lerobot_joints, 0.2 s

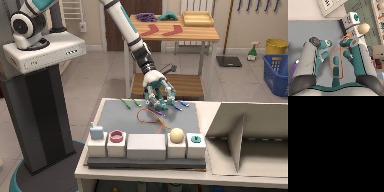R joints -36 43 106 77 -39 58, 672 253 950, 78 -19 -60, -31 -95 -9, 45, tips 0 -31 147, 29 -9 147, 18 25 147, -18 24 146, -29 -9 146. Torso joints 732. Base. Camera 1299 -414 1560, -64 56 -53, 67 75 0
{"j1.pos": -35.8, "j2.pos": 43.5, "j3.pos": 105.6, "j4.pos": 77.4, "j5.pos": -38.8, "j6.pos": 58.2, "grip.pos": 28, "thumb_x.pos": 0.0, "thumb_y.pos": -30.7, "thumb_z.pos": 146.6, "index_x.pos": 28.5, "index_y.pos": -9.2, "index_z.pos": 146.8, "middle_x.pos": 17.7, "middle_y.pos": 24.5, "middle_z.pos": 146.8, "ring_x.pos": -17.5, "ring_y.pos": 24.4, "ring_z.pos": 146.2, "little_x.pos": -29.3, "little_y.pos": -9.3, "little_z.pos": 146.3, "t1.pos": 732.5, "forward.pos": 0.0, "left.pos": 0.0, "turn_left.pos": 0.0}

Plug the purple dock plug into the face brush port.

{"j1.pos": -33.7, "j2.pos": 37.5, "j3.pos": 114.3, "j4.pos": 61.4, "j5.pos": -25.3, "j6.pos": 67.4, "grip.pos": 29, "thumb_x.pos": 0.0, "thumb_y.pos": -30.7, "thumb_z.pos": 146.6, "index_x.pos": 29.5, "index_y.pos": -9.3, "index_z.pos": 146.8, "middle_x.pos": 17.6, "middle_y.pos": 24.6, "middle_z.pos": 146.8, "ring_x.pos": -18.0, "ring_y.pos": 24.7, "ring_z.pos": 146.2, "little_x.pos": -28.6, "little_y.pos": -9.2, "little_z.pos": 146.3, "t1.pos": 732.4, "forward.pos": 0.0, "left.pos": 0.0, "turn_left.pos": 0.0}
